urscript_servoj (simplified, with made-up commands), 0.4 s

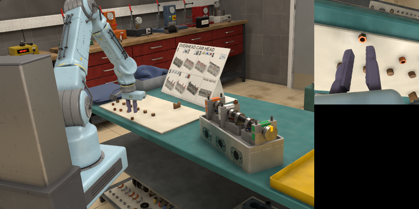R joints -22 43 -21 111 19 36 -21, 538 56 57, 0 0 -100, 11 99 0, 20. Torso joints 504. Base. Camera -688 -627 535, 87 39 -32, 38 -92 -9
servoj([-0.3829, 0.7466, -0.3662, 1.9384, 0.3300, 0.6312, -0.3723])
rq_move(183)
set_torso([0.504])
set_base([0.000, 0.000, 0.0000])

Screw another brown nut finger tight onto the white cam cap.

servoj([-0.3766, 0.7581, -0.3537, 1.9371, 0.3375, 0.6146, -0.3799])
set_base([0.000, 0.000, 0.0004])
